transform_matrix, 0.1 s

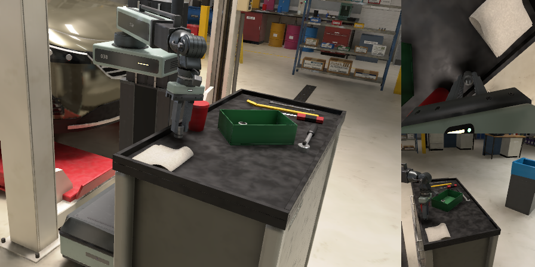R 473 471 977, 8 -5 -100, 84 -53 9, 26. Camera 1512 963 1414, -86 -35 -36, -41 91 9
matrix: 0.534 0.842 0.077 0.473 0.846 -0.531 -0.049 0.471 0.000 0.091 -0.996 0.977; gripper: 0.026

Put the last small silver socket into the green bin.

matrix: 0.534 0.826 0.181 0.475 0.845 -0.518 -0.133 0.480 -0.016 0.224 -0.974 0.983; gripper: 0.000
